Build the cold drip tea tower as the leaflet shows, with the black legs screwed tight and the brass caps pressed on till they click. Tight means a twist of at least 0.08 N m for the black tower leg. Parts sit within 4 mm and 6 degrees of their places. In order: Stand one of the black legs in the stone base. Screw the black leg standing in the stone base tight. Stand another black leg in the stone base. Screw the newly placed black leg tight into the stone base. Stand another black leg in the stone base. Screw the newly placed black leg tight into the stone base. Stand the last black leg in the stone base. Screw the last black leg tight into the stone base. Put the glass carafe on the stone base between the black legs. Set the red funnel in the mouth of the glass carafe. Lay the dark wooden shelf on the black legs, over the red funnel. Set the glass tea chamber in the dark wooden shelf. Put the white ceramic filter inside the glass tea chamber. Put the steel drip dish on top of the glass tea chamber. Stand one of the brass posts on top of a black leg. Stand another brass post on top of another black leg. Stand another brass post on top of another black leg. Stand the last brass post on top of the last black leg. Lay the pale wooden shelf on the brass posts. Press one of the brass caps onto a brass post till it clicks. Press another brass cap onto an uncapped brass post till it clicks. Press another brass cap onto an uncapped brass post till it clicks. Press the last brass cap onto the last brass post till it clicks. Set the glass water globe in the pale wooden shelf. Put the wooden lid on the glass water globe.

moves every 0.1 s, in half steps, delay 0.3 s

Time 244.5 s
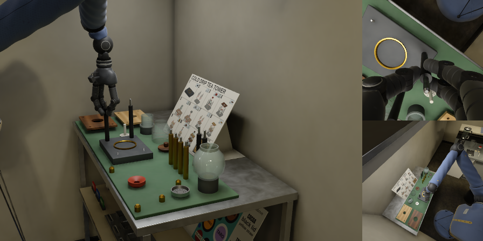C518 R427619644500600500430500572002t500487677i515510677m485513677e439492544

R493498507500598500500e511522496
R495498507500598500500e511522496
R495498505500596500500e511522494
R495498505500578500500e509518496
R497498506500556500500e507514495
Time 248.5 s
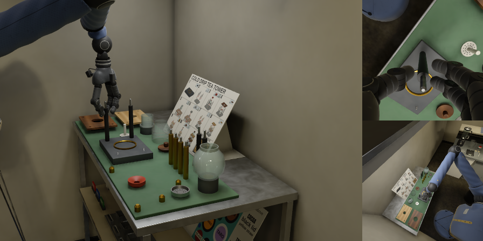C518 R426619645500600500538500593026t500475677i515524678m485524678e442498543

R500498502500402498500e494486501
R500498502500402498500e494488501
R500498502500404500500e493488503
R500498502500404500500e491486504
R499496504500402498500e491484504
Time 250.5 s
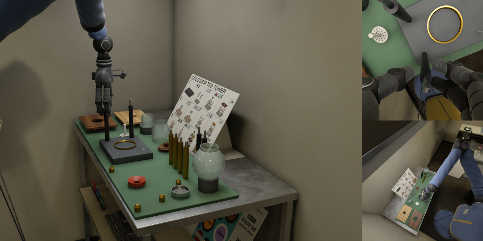C518 R427619646500600500512500401026t500475677i515523678m485524678e430477550

R498496500500402500500e487484506
R498496500500402500500e487484506
R496498499500404500500e488486508
R496498499500412500500e489486506
R498498500500432498500
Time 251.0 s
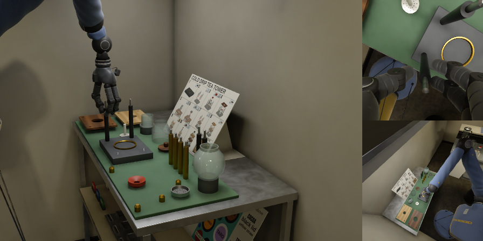C518 R426619646500600500586500449026t500475677i515523678m485524678e425472553

R498498500500456500500
R498498500500480500500
hold
hold
hold
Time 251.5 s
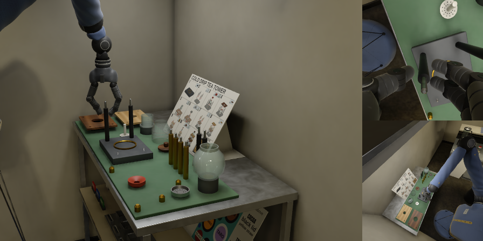C518 R426619645500600500600500510026t500475677i515523678m485524678e423469554

R494498499t500506500i500495500m500496500
R491498496
Rt500506500i500495500m500496500
Rt500506500i500495500m500496500
Rt500506500i500495500m500496500
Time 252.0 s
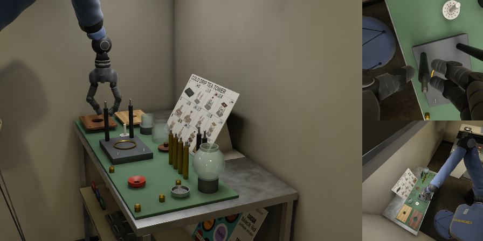C518 R426619645500600501599500510019t500479677i515520678m485521678e423469553

Rt500506500i500495500m500496500
Rt500506500i500500499m500496501
Rt500500499i500501499m500496500
R498498502500510500500m500495500
R498498502500520500500t500507497i500495499m500497498
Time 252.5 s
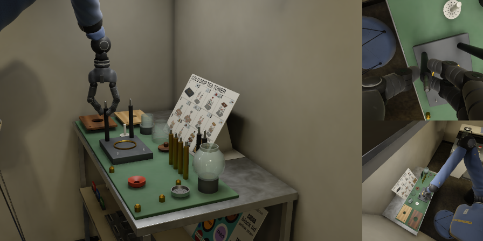C518 R425619645500600501599500510007t500486678i515516679m485516678e423469553

R498498502498532500500t500516494i500488497m500492497
R497498504498542500500t500519493i500486496m500491496
R499498504500546500500t500518492i500486495m500491496e507510497
R500498502500546500500t500520491i500484494m500491496
R500498502500546500500t500521489i500482493m500491496
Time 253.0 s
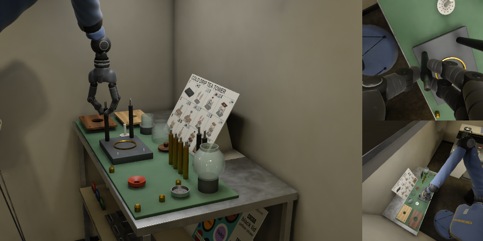C518 R425619645500600500599500488003t500488677i515516678m485511677e424470553

R500498502500546500500t500522488i500481492m500491496
R500498502500546500500
R500498500500548500500m500493497e509510496
R502496500500548500500
R502496500500546500500
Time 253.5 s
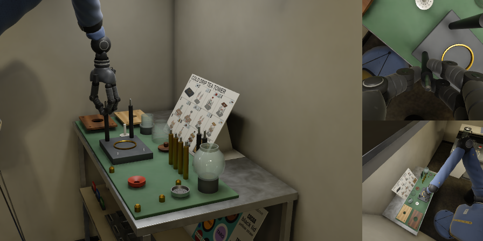C518 R425619645500600500585500447001t500489676i515516678m485509676e426473552

R502496500500546500500
R500496498498548500500
R500496498498548500500e507508497
R500498498500546500500e505508495
R500496498500546500500
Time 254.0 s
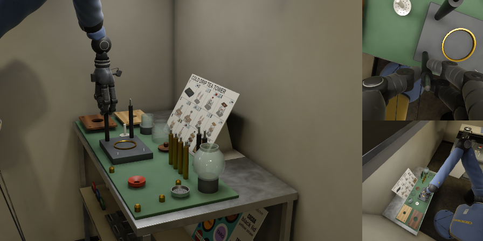C518 R425619646500600500554500416001t500489676i515516678m485508676e428476551

R501496496500548500500
R500496498500548500500
R500496498498546500500t500522489i500481492m500495498
R500496498498546500500
R498496498500548500500e505508495
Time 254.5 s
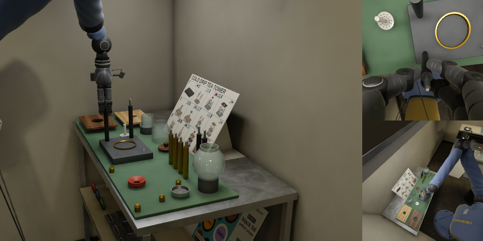C518 R426619646500600501513501401001t500488676i515515678m485508676e430478549

R499498496500548500500
R499498496500546500500
R499496496500546500500
R499496496498546500500
R498496498498546500500e507510497
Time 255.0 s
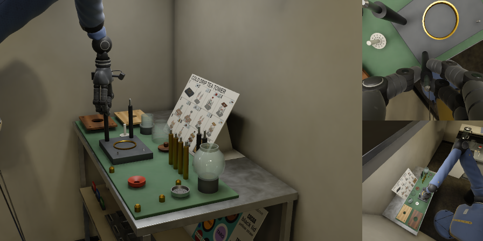C518 R426619646500600501471501404001t500488677i515515678m485508676e432480548

R498496498500546500500e505508495
R496496497500548500500e507510493
R496496497500548502500t500523488i500480491m500496498e507512493
R496496497500546502500
R496496497500546500500
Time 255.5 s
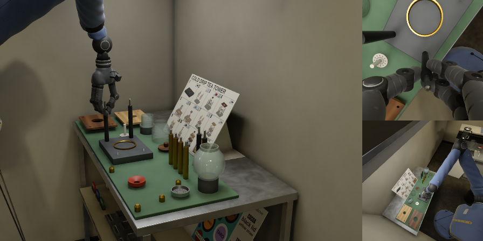C518 R426619645500600501433501426001t500488677i515515678m485508676e433483548

R494496497500546500500
R494496497500546500500
R494496499498546500500e507508497
R494496499498546500500e504508499
R494496499500548500500e507510495
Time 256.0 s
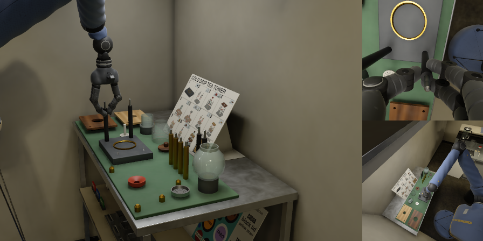C518 R427619645500600501408501461001t500488676i515515678m485508676e435486546

R494496499500546500500e508512491
R492496499500534502500e507510495
R492496501500522502500
R498498502500496500500i500485493m500489495
hold
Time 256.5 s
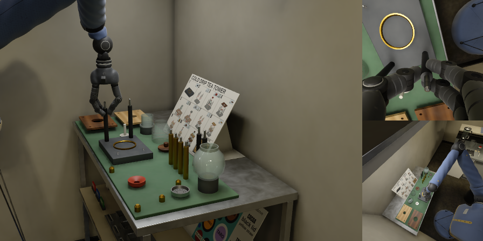C518 R427619645500600501400500500001t500488677i515514677m485509676e436488545

hold
hold
hold
hold
hold
hold
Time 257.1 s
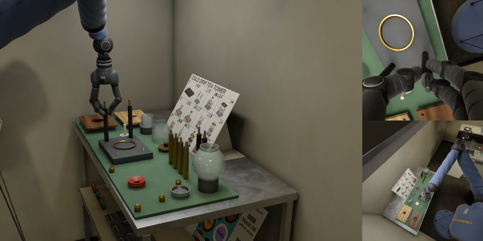C518 R427619645500600500400500498000t500489676i515515678m485509676e437488545

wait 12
R495498503500504498500
R496498501500508498500i500482493m500488495
R496498501500510500500t500523488
R496498501500510500500
R498498502500498500500
hold
hold
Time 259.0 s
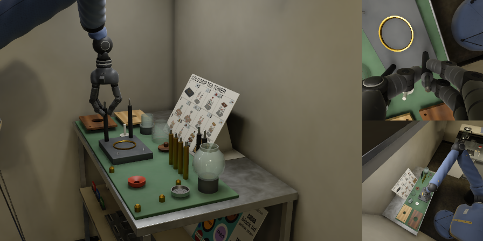C518 R427619644501600500400501503000t500489676i515514678m485509676e437488545

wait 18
Rt500515492i500488495m500494497
Rt500498497i500501498m500506500
Rt500485500i500510500m500516502
Rt500482501i500512501m500518503
Rt500484502i500512501m500519503
Rt500493501i500506501m500508501
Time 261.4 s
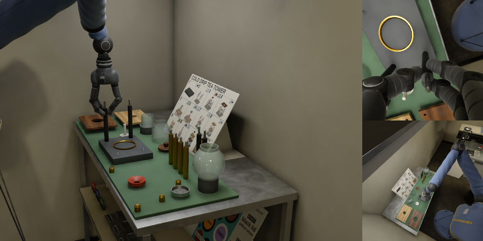C518 R427619644501600500400501501003t500488675i515516677m485511675e437488545

Rt500499500i500501500m500501500
hold
hold
hold
hold
R498490502
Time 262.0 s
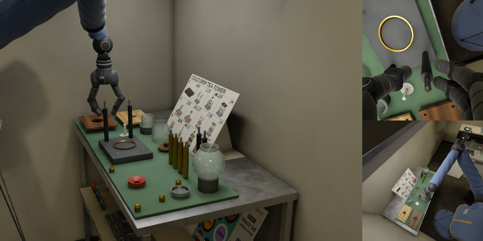C518 R427619644501600501400501502033t500472677i515527678m485527678e437488545

R498482502
R496470501
R496460501
R498448502
R500436502e474464485
R502424498500498500500
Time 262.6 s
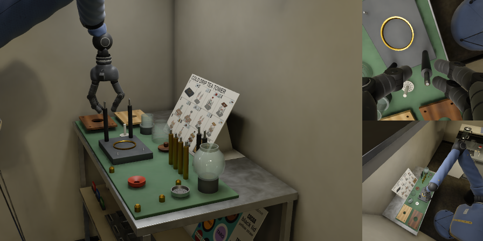C518 R427613644501600501400501502033t500472677i515527678m485527678e435485543

R511416494500496500500
R537428478498494500500
R559448464498490500500
R575472457500488500500e488494457
R582488454500488500500
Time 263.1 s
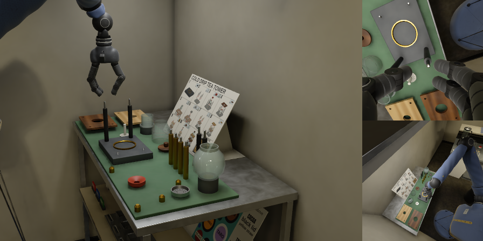C518 R431594642501600501400501499033t500472677i515527678m485527678e427475537

R582496454498488500500
R582498452498488498500
R580498450498488498500e499508471
R580498450498488498500e498506475
R580498452498488498500e500508480
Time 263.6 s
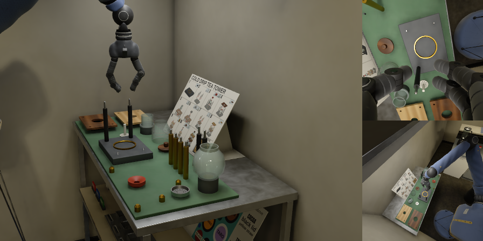C518 R453591629500600501401500487033t500472677i515527678m485527678e426476526

R578498451498488498500e501510484
R580498452498488498500t500503499i500497499m500497499e503508486
R582498452498488498500t500501500i500499500m500499500e506508491
R582496452498488498500t500503499i500498499m500498499e507508497
R582496452498488498500t500499500i500501500m500500501e506510501
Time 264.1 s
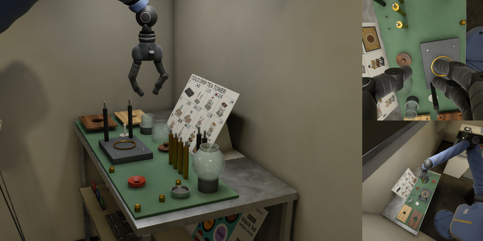C518 R476591615500600501403500476032t500472676i515526678m485527678e425478520

R582496452500488498500e507510505
R582496452500488498500t500499501i500501501e511510508
R582496452498488498500
R580502454498490498500
R575518457
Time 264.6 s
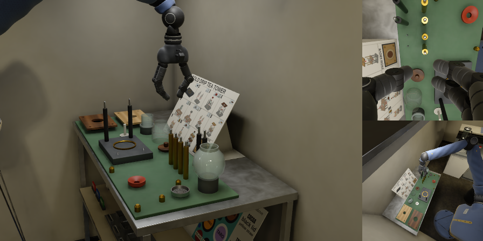C518 R499591601499600501407500464031t500473676i515526678m485526679e426479520

R564538461498498498500e533548506
R543562475e540566493
R521580488
R505580497
R496570501e527556485
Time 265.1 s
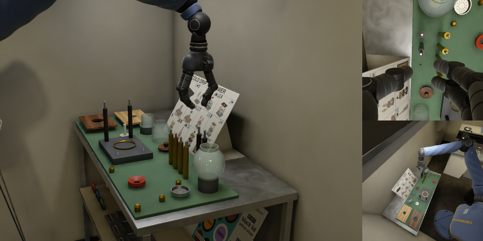C518 R518599590499600500408500460031t500473677i515526678m485526679e433488522

R493560503e528562481
R496554501e523554488
R500542500
R500530502
R498520502
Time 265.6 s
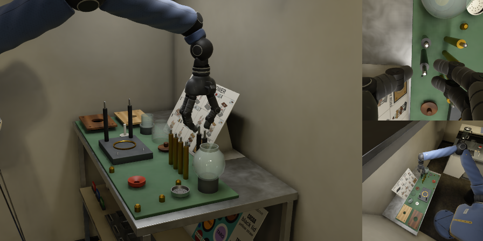C518 R519618589500600500408500460031t500473677i515526678m485526679e440502518

R496512501
R496504501
hold
hold
Rt500505500i500495500m500494500
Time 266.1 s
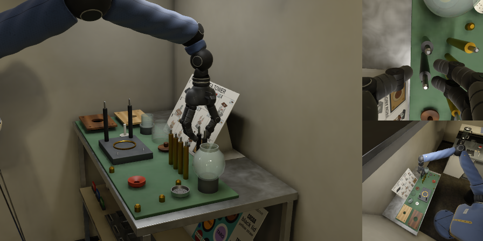C518 R519624589500600500408500460031t500473677i515526678m485526679e441505518

hold
Rt500505500i500494500m500494500
Rt500505500i500494500m500493500
Rt500505500i500494500m500494500
Rt500505500i500494500m500493500
Rt500505500i500494500m500493500
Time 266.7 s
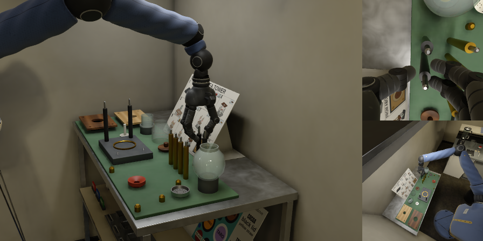C518 R519624589500600500408500460018t500479677i515520678m485519679e441505518

Rt500505500i500494500m500493499
Rt500500499i500494500m500499499
Rt500503499i500497499m500496498
Rt500509496i500495497m500492497
Rt500512496i500494497m500491497
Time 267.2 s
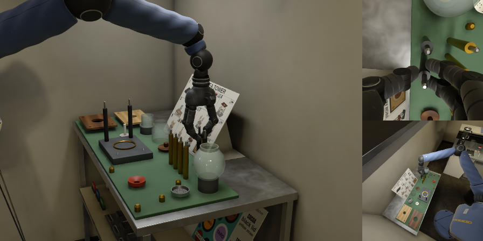C518 R519624589500600500408500460007t500483677i515513679m485512679e441505518

Ri500494497
Ri500493497m500491497
R498496502
hold
hold
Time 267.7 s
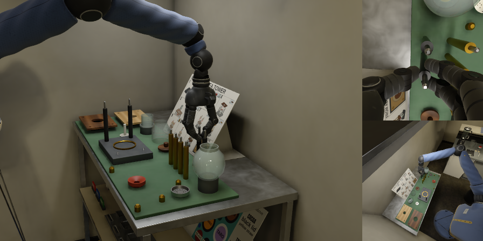C518 R519624589500600500408500460004t500485677i515512678m485511679e441505518

R498490502
R498480502
R498468502
R498458502
R498444502t500510496m500491496
R496434501500498500500t500512495i500492497m500490496
R495422503500494500500t500513494i500491496m500489495
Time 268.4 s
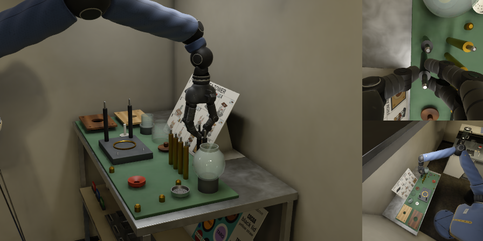C518 R519620590500600500408500460004t500485677i515512678m485511679e440503518

R495414503498488500500i500490496e482458519
R497418504498478500500t500513494e483456525
R498426502498470502500e485460526
R498436502498466502500e487466524
R495444505498464500500e485468524
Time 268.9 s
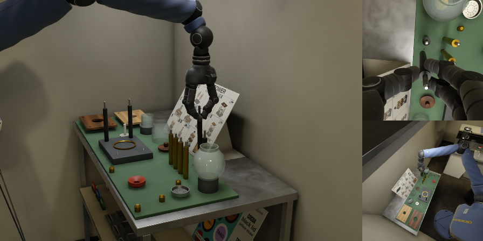C518 R519601590501600500411501454003t500485676i515512678m485511678e435492520

R486450508498464500500
R475454512498462502500
R464464518498462502500
R457478525500464500500
R455488524500464500500
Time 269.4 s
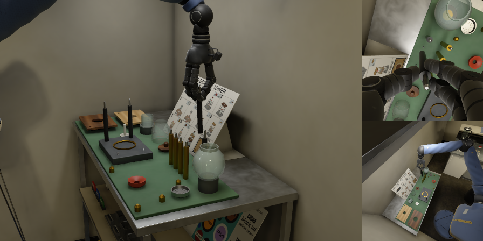C518 R517586591501600499431500427003t500486676i515511678m485511678e429482524

R453494524500464502500
R453496526498464502500
R454496528498464500500
R454496526500464500500
R453494524500464502500e488484500
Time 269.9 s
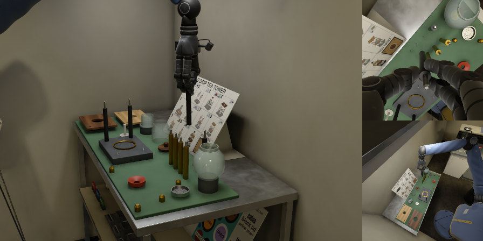C518 R506582596500600498460499408003t500486676i515511678m485511678e425476523

R451496523500464502500e487484504
R453496526500464502500
R453498526500464500500
R453496526500464500500
R453498526500464502500
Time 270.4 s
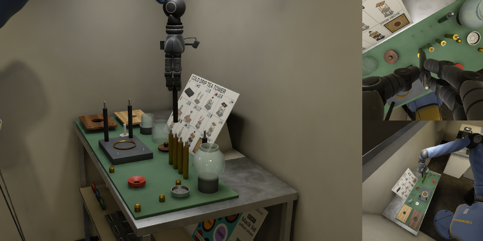C518 R494582603501600497494498400003t500486676i515511678m485511678e421471523

R454496526500464502500
R453496526498464500500e500500498
R453496524498464500500e510512492
R455502524500464502500
R455506524500464502500
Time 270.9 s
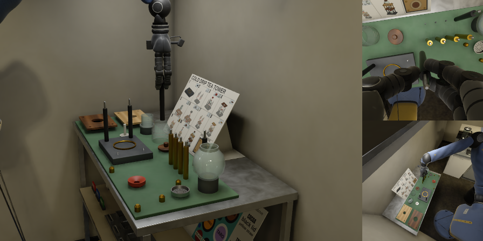C518 R482582610502600497528497404003t500486676i515511678m485511678e418468523

R457510525500464502500
R457518525500464502500
R464528520500464500500
R471536515500464500500
R480542509500464500500
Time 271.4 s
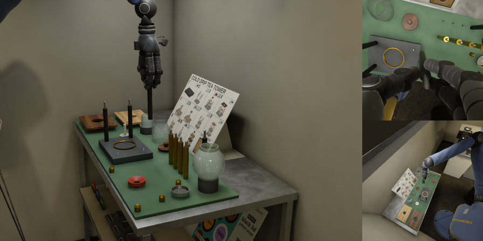C518 R471585616502600497559496419003t500486676i515511678m485511678e418468524

R486546508500464500500
R491554504498466502500e518518511
R495558503498470500500e520520512
R495554503500480500500e522524504
R496548501502488500500
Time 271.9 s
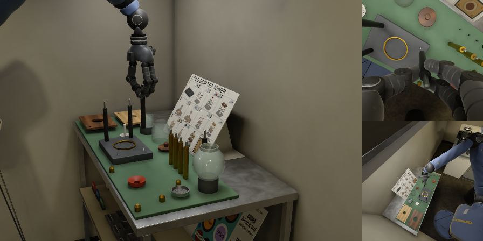C518 R465597619503600497583496444003t500486676i515511678m485511678e422471527

R498538500
R498530500
R496520501
R498512502
hold
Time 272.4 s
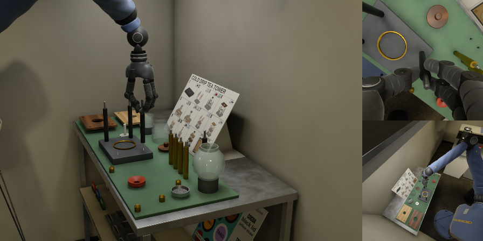C518 R465611619503600497590496456003t500486676i515511678m485511678e427477528

hold
hold
R498498502
R500500502
R500502502
R500502502e511516496
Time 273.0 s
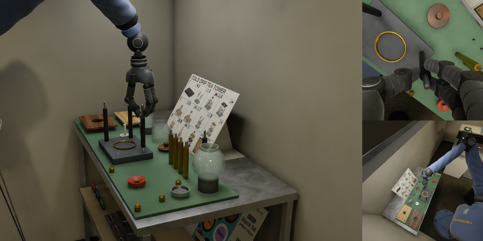C518 R465613619503600498590496456003t500486676i515511678m485511678e428478528

R498502502e516524491
R498502500e516528489
Re514522492
R498500502
hold
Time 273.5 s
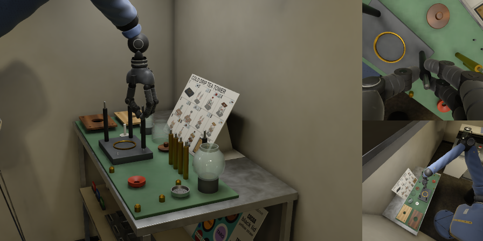C518 R466615619503600498590496456003t500486676i515511678m485511678e430482527

R498502502
R498500502
R498500502
R498500502
R498500502
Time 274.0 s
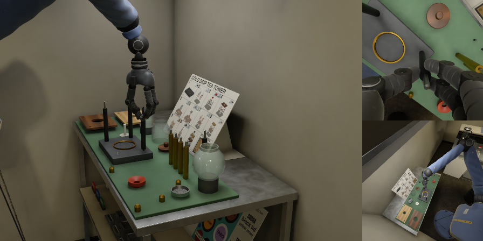C518 R466616619503600497590496456003t500486676i515511678m485511678e431483526

R498500502
R498500502
R496500501
R498496500
hold
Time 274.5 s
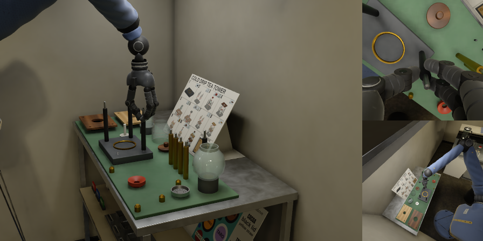C518 R466617619503600498590496456003t500485676i515511678m485510678e431484526

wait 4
R498498502498516500500
R497498504498532500500
R499498504500538498500
R500498502500538498500
R500498502500538500500
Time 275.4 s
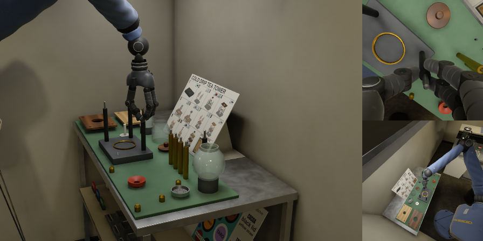C518 R466617619503600497586496449003t500485676i515511678m485510678e432484527

R500498502500538500500
R500498502500538500500
R500498502500538500500e506510501
R500498502500540500500e506508503
R500498502498538500500
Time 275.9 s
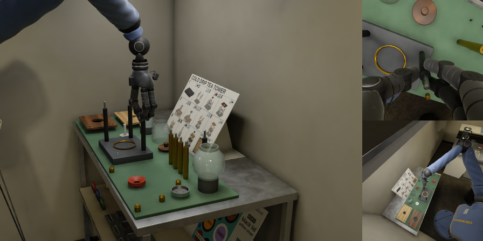C518 R466617619502600496562496422003t500485676i515511678m485510678e434488526

R500498500500538498500
R500498500500538498500
R500498500500538500500
R502498502500538500500
R502498500500540500500
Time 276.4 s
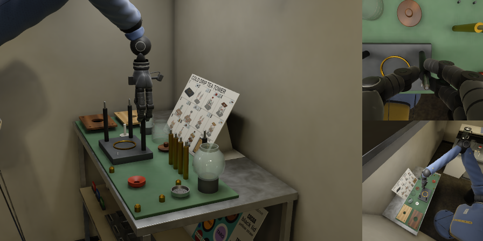C518 R466617619501600496530496405003t500485676i515511678m485510678e435490526

R500498500498538500500
R500498500498538500500e506508501
R500498500500538498500e504508499
R500498500500538498500
R500498500500538500500
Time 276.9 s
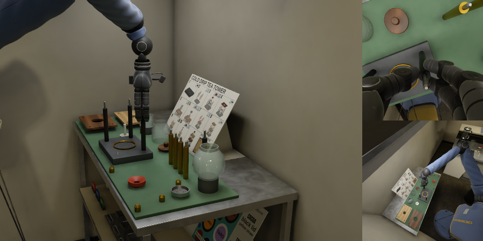C518 R466617619499600495494495400003t500485676i515511678m485510678e437492525

R502498500500538500500
R500498498500538500500
R500498498498540500500
R500498498498540500500
R500498498500538498500e503510494
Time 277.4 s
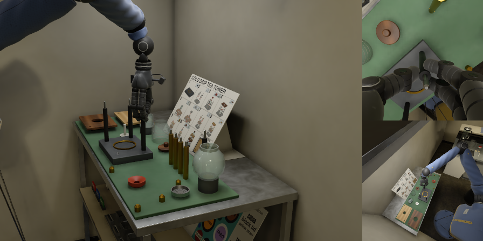C518 R467617619498600496459496409003t500485676i515511678m485510678e438496523

R500498498500538498500
R500498498500538500500
R500498498500538500500
R500498498498538500500
R500498498498538500500
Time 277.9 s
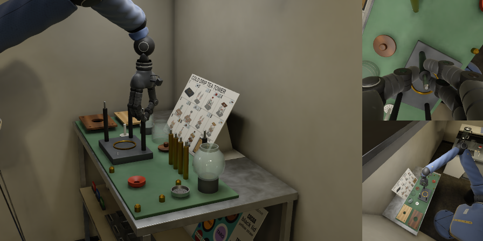C518 R467617619497600497429496430003t500485676i515511678m485510678e439498522

R498498498500538500500e499500496
R499498496500538498500e490478500
R499498496500538498500e492484501
R499498496500538500500e499502496
R499498496500538500500
